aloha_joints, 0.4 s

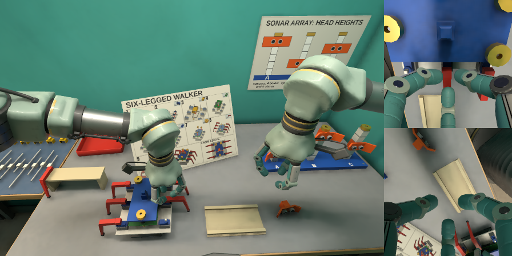R joints 101 65 -84 133 -118 121 98, 350 -289 224, 0 0 -100, -34 94 1, 31, tips 0 -23 147, 20 11 147, -20 12 147. L joints 101 8 -110 102 -107 84 86, 434 -23 111, 0 0 -100, 94 33 0, 17, tips 0 18 146, 14 -8 146, -14 -8 146. Torso joints 355. Base. Head -13 38. Camera 112 -23 601, 76 -18 -62, -23 -97 0
[1.765, 0.147, -1.911, 1.782, -1.862, 1.460, 1.496, 0.12, 0.000, 0.018, 0.146, 0.014, -0.008, 0.146, -0.014, -0.008, 0.146, 1.760, 1.128, -1.471, 2.315, -2.052, 2.116, 1.706, 0.22, 0.000, -0.023, 0.147, 0.020, 0.011, 0.147, -0.020, 0.012, 0.147, 0.355, 0.000, 0.000, 0.000, -0.231, 0.663]

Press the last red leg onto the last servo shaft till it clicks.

[1.891, 0.304, -1.925, 1.785, -1.755, 1.508, 0.947, 0.20, 0.000, 0.022, 0.147, 0.019, -0.011, 0.147, -0.019, -0.011, 0.147, 1.760, 1.126, -1.470, 2.317, -2.052, 2.116, 1.710, 0.21, 0.000, -0.023, 0.146, 0.020, 0.011, 0.146, -0.020, 0.012, 0.147, 0.355, 0.000, 0.000, 0.001, -0.233, 0.663]
